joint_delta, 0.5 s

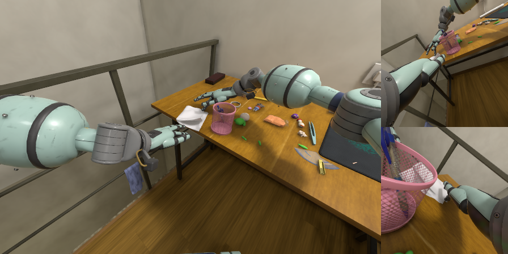R joints 91 29 -99 53 -45 52 122, 709 -141 742, 7 16 -98, 40 90 18, 9, tips 55 104 74, 22 103 125, 4 153 102, -18 145 97. L joints 102 44 -109 136 37 -56 86, 449 40 756, 13 -19 -97, -86 46 -21, 24, tips 55 -104 74, 25 -132 109, 5 -153 102, -18 -145 97. Torso joints 166. Camera 131 -4 1124, 78 -3 -63, -4 -100 0

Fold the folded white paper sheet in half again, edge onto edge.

R500498498497498502500502t501500500i498507497m500500500r500500500 L499501500499500501499502t500500500i501493494m500500500r500500500
